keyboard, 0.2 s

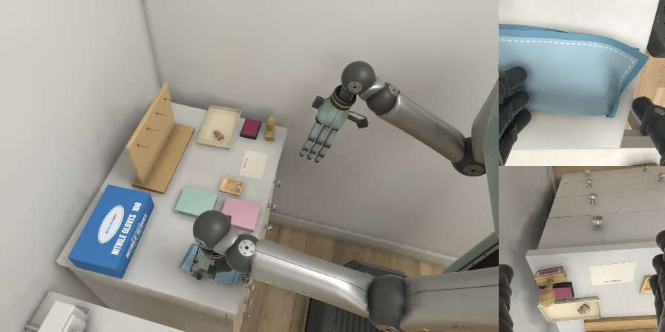R 218 788 683, -24 97 7, -26 0 -97, 126, tips 0 -75 145, 23 74 147, 0 74 147, -23 74 147. L -33 892 316, 7 100 -2, 96 -7 -26, 96, tips 0 57 145, 23 -57 146, 0 -56 146, -23 -57 147. Camera 1714, 3 81 59, 100 -4 0

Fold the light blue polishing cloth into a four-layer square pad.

L> x5 ring 0 1 0
